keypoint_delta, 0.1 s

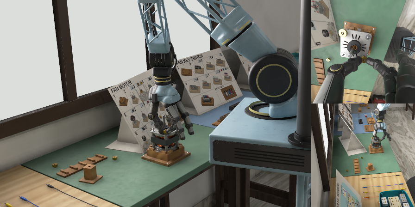R 2 587 1637, -1 100 0, 83 1 -56, 8, tips 0 -14 176, 30 96 176, 0 17 176, -30 94 176. Base. Camera 1524, -2 29 96, 100 6 0

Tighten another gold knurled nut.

R503502501508500496495500505t500511496i500500500m500492497r500500500
